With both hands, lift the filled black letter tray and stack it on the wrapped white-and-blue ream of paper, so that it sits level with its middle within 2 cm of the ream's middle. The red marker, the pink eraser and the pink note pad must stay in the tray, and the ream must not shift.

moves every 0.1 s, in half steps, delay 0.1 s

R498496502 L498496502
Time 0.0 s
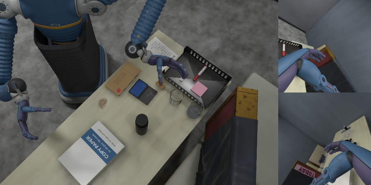C568 R392787324590497457458517411116t515473639i523611642m506611642r489611637e285879404 L541770375543495410413472460116t515527639i523389642m506389642r489389637e539710508

R503498506498498504500t500503501i500496500m500496500r500496500 L500498504498498502500t500497501i500504500m500504500r500504500
R511500513495494510500t500506502i500493500m500493500r500493500 L503504508497496508500t500494502i500507500m500507500r500507500
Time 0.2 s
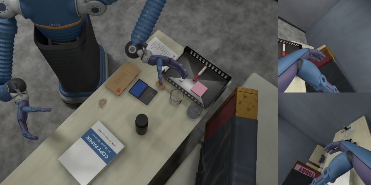C568 R393787325591498458458516410116t515474639i523610642m506610642r489610637e284879404 L541771375544495410413472459116t515526639i523390642m506390642r489390637e539710508

R522504522490490519500t500509502i500490500m500490500r500490500 L511510515494494516500t500491502i500510500m500510500r500510500
R533508531485484529500t500510501i500490500m500490500r500490500 L518516520490490521500t500490501i500510500m500510500r500510500
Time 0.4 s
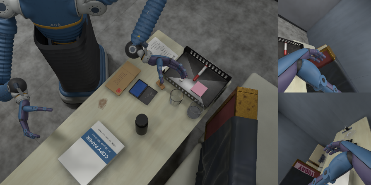C568 R395788327592502461461510409108t515479641i523603642m506604642r489604637e282877403 L542772376546496411416466458109t515520641i523397642m506397642r490396637e541712509

R546514543480478538500t500509503i500490500m500490500r500490500e454452478 L526524525487486529500t500492503i500510500m500510500r500510500
R556518550476472546500t500509501i500490500m500490500r500490500e449440471 L531532529484482537500t500491501i500510500m500510500r500510500
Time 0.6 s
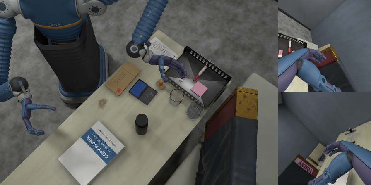C568 R400790331594512467467499406095t515486642i523596642m506597642r490597637e278872400 L545775379550496414422456456096t515515642i523404642m506403642r490403637e544717512

R563520554471468547500t500511500i500490500m500489500r500490500e457434468 L535532533482480542500t500489500i500510500m500511500r500510500
R567522559470466545500t500511500i500490500m500489500r500489500e465432465 L537534536482480544500t500495498i500511500m500511500r500511500
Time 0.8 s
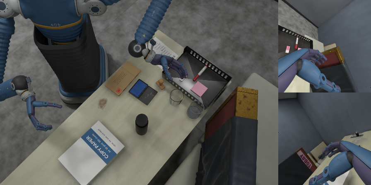C568 R407793337593526476479484403081t515493643i523589642m506590642r490590637e273865397 L550779382557499418433442454082t515507643i523410642m506410642r490410637e549724516

R569522561468464545500t500504500i500490500m500489500r500489500 L537534536482478544500t500497499i500511500m500511500r500511500
R572522563468462543500t500503500i500489500m500490500r500489500 L537534538482478544500t500496500i500511500m500510500r500511500
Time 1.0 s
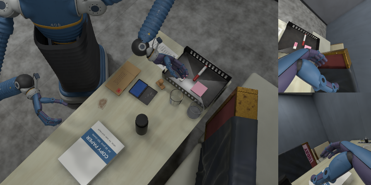C568 R415797344591539483495470405071t515496645i523583642m506582642r490583637e271858393 L554784386563503422447428454075t515508644i523418642m506418642r490417637e552732520

R574522565468460541500t500504498i500495500m500495500r500495500 L537534538482478546500t500492498i500505500m500505500r500505500
R576524568466460539500t500506499i500495500m500495500r500496500e508422457 L539536538481478548500t500492500i500504500m500504500r500504500
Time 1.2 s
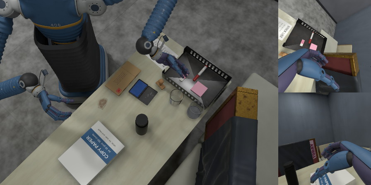C568 R423800351586551491514460409064t515498643i523577642m506577642r490577637e271851389 L559788390568509427464418456065t515503642i523423642m506423642r490423637e555737526

R576524570464458537500t500506501e516418455 L539536538481476550500t500493501
R578526572465458535500t500504500m500498500e528418454 L541536538479476552500t500495501m500502500
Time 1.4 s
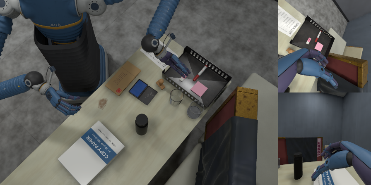C568 R429803357581558494527453416060t515500643i523576642m506575642r490577637e271846386 L562792393571515431479411459060t515499643i523424642m506424642r490423637e555740529

R582526572465456533500t500504500e540420456 L542536540479476552500t500496500
R583526574465456531500t500504500e552418457 L544536542479476552500t500495500
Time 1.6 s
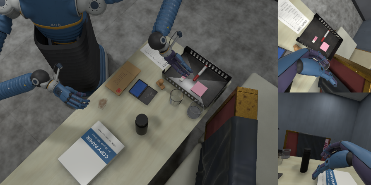C568 R439808366572570498550447432055t515504643i523574642m506574642r490576637e276834379 L568798398573526437505406468055t515495643i523425642m506425642r490424637e555744538

R583526576463456529500t500502501i500499500 L544536542479474552500t500497501i500503500m500501500
R581530576463454527500t500505501i500496499m500498499 L546538541479476552500t500493501i500505499m500503499
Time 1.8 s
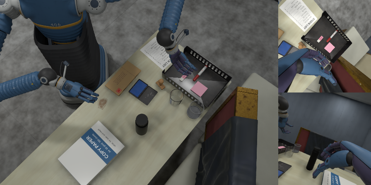C568 R448811374564577499566445449052t515507644i523574642m506574642r490576637e282825375 L573803403573535442526406477051t515492644i523426642m506426642r490424637e554745545

R581530576463454525500t500502500i500501500m500501500 L546538541479476552500t499500500i500499500m501500500
R583528578464454523500i500502500m500501500 L546536543479476552500m500499500
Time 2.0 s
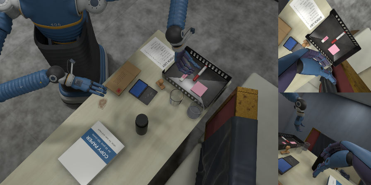C568 R456815382557582498578446468048t515509644i523572642m506574642r490576637e289817371 L578808407571544445545412488047t515489644i523428642m506427642r490424637e552747551

R583530578462454518500e593412473 L546538543481478550500
R581530578462454516500e595410477 L548538543481478550500t500501500
